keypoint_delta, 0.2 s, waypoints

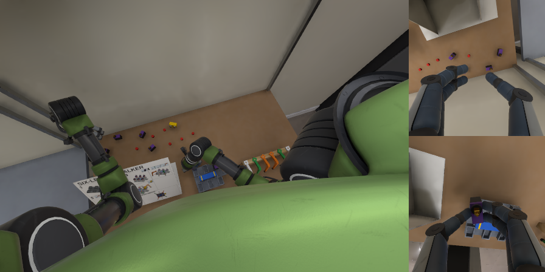R -63 893 189, 4 100 4, 81 -6 59, 15, tips 0 -17 145, 12 16 146, -12 16 146. L -493 680 282, 5 100 0, -100 5 8, 31, tips 0 25 146, 12 -24 147, -12 -24 147. Base. Camera 1006, 0 93 38, 100 0 0

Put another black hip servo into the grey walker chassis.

R513507483511498507493500480t500510497i500493497m500493498 L500500501495501499504500499t500500500i500501500m500501500 B500500500
